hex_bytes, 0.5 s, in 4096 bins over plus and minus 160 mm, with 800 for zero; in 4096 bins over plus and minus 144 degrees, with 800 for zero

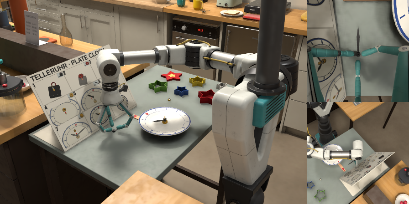R -165 734 1054, 0 100 0, 40 0 -92, 23, tips 0 -18 168, 16 9 167, -15 9 167. Camera 728, 0 49 87, 100 1 0

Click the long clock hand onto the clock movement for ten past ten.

7FA7FC880800800800DD58007F2805800800800800800800
